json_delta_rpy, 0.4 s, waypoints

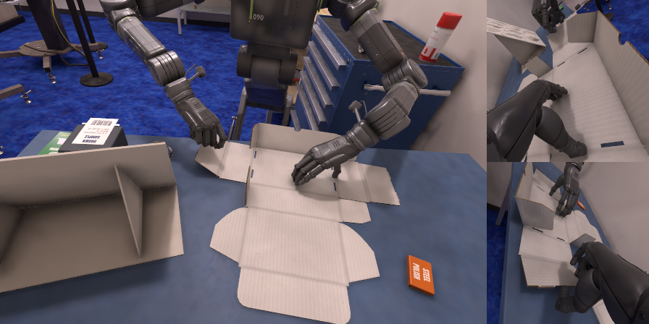R 511 -76 47, 13 9 -99, 36 92 13, 27, tips 17 19 106, 16 77 108, 6 43 75, -10 40 66, -21 39 59. L 499 231 15, 3 -2 -100, -33 94 -3, 96, tips 16 11 122, 21 -106 124, 4 -106 125, -13 -107 122, -28 -104 102. Base. Camera 1017 109 503, -72 -11 -69, -23 97 8

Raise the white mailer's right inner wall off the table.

{"right": {"position": {"x": 2.1, "y": -18.0, "z": -46.6}, "rotation": {"roll": 0.1, "pitch": 0.1, "yaw": -0.2}, "grip": 0.30, "thumb": {"thumb_x": 0.0, "thumb_y": -2.3, "thumb_z": 1.2}, "index": {"index_x": -0.1, "index_y": 0.4, "index_z": 0.1}, "middle": {"middle_x": 0.0, "middle_y": 0.0, "middle_z": -0.6}, "little": {"little_x": -0.1, "little_y": 0.0, "little_z": 0.6}}, "left": {"position": {"x": -5.1, "y": 2.2, "z": -17.2}, "rotation": {"roll": 2.7, "pitch": 2.3, "yaw": 0.0}, "grip": 0.90, "thumb": {"thumb_x": 1.5, "thumb_y": -2.6, "thumb_z": 0.4}, "middle": {"middle_x": 0.3, "middle_y": 8.0, "middle_z": 2.9}}, "base": {"forward": 0.0, "left": 0.1, "turn_left": 0.0}}
